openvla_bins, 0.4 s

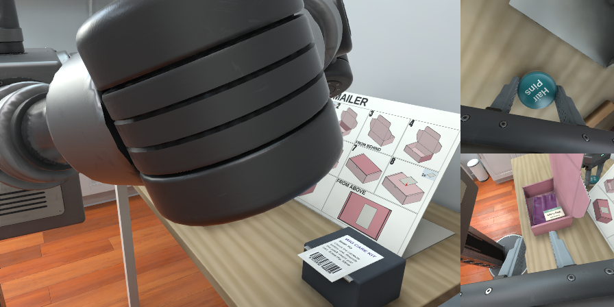R 32 -38 620, -35 34 87, 89 -15 42, 40. L 138 13 1126, 14 97 21, -66 25 -71, 57. Base. Camera 425, 0 -94 -34

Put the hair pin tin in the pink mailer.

128 128 128 128 128 128 92 117 99 129 128 131 129 125 128 128 128
